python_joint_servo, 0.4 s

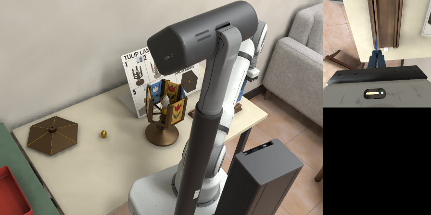R joints 53 42 87 0 51 27, 431 -483 891, 0 0 -100, 98 18 0, 4. Torso joints 479. Base. Camera -428 477 1826, 63 -40 -67, -47 -88 8
arm.servo_j([0.917, 0.741, 1.513, 0.004, 0.887, 0.473])
arm.gripper.move(0.004)
torso.move(0.479)
base.move(0.000, 0.000, 0.000)

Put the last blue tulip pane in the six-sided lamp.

arm.servo_j([0.915, 0.631, 1.455, 0.003, 1.055, 0.493])
base.move(0.000, 0.000, -0.001)
